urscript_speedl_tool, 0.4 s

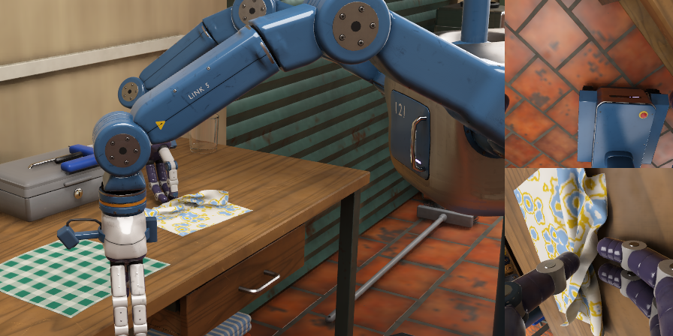R -163 536 1580, 33 75 -57, -38 66 65, 14, tips 0 -16 146, 12 15 147, -12 15 147. L -160 497 964, 0 100 0, -22 0 98, 126, tips 0 75 145, 12 -74 147, -12 -74 147. Camera 567, 0 29 96, 100 -1 0

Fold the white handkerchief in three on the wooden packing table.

speedl(in_tool([-0.002, -0.029, 0.030, 0.00, 0.00, 0.00]), a=5) # right
rq_move(227) # right
set_thumb([0.000, 0.000, 0.000]) # right
set_index([0.000, 0.000, 0.000]) # right
set_middle([0.000, 0.000, 0.000]) # right
speedl(in_tool([0.000, 0.000, 0.000, 0.00, 0.00, 0.00]), a=5) # left
rq_move(0) # left
set_thumb([0.000, 0.000, 0.000]) # left
set_index([0.000, 0.000, 0.000]) # left
set_middle([0.000, 0.000, 0.000]) # left
